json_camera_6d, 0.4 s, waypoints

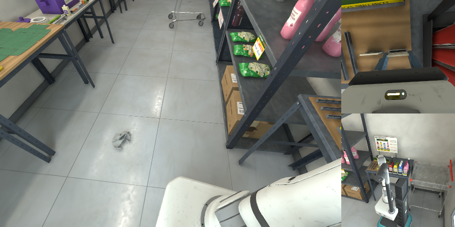R 734 123 497, 34 60 72, -11 79 -61, 55. Base. Camera 1413, 0 -61 -79
{"arm": {"position": [0.734, 0.123, 0.497], "rotation": [0.934, -0.128, -0.334, -0.108, 0.789, -0.605], "gripper": 0.055}, "base": [0.000, 0.000, 0.000]}

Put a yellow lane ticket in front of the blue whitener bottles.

{"arm": {"position": [0.637, 0.125, 0.463], "rotation": [0.934, -0.128, -0.333, -0.108, 0.789, -0.605], "gripper": 0.049}, "base": [0.000, 0.000, 0.000]}
